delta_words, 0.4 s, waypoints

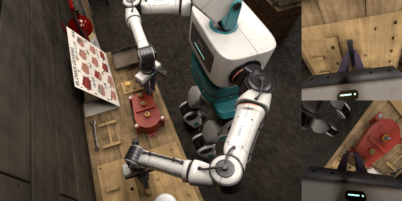R -66 909 625, 0 100 0, -68 0 -73, 24. L -101 983 215, 2 100 -6, 96 0 29, 17. Base. Camera 1824, -6 85 53, 100 7 0

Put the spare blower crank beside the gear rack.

R right 0 tipaway 0 close 24 L right 0 ccw 1 open 15 B499500500
